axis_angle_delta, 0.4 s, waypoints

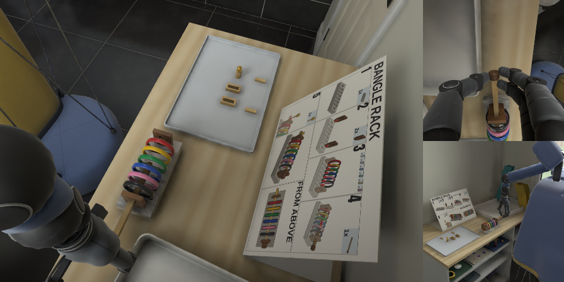R 710 -437 75, 1 1 -100, -100 7 0, 14, tips 0 -19 176, 15 19 178, -15 17 178. Base. Camera 900 -469 678, -13 48 -86, 93 36 6

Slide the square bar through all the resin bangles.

position: -0.1 1.6 0.1; rotation: 1.00 0.02 0.09 0.2; gripper: 0.0; thumb: 0.0 1.8 -0.7; index: 0.0 -1.7 -0.6; middle: 0.0 -1.4 -0.6
base: 0.0 0.0 0.0
